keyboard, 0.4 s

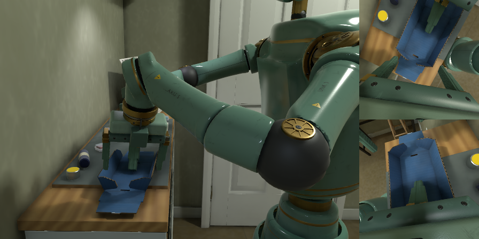R -118 321 702, -2 77 -64, -100 -1 3, 0. L -98 263 591, -16 95 26, 97 10 23, 105. Base. Camera 349, 0 26 96, 100 -1 0

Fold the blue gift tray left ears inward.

L> a1 w20 i1 e10 j5 z4
